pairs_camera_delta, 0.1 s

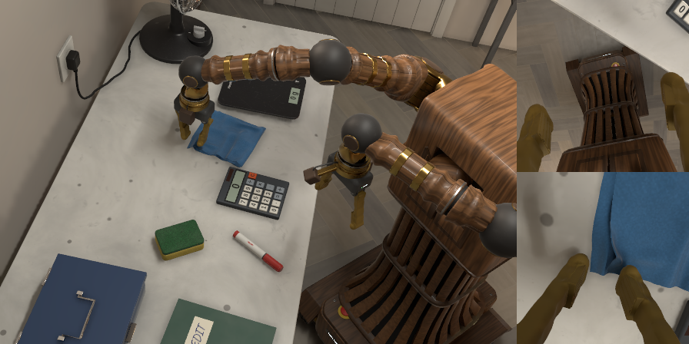R -158 -89 1598, -9 63 77, 90 38 -21, 28. L 165 63 1330, -9 63 77, -56 -67 48, 100. Camera 1965, 10 -63 -77

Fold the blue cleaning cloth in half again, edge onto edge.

R: position x=-3 y=+3 z=-2 rotation rx=+0.0 ry=-0.2 rz=+0.3 grip=+2 | L: position x=+0 y=+0 z=+0
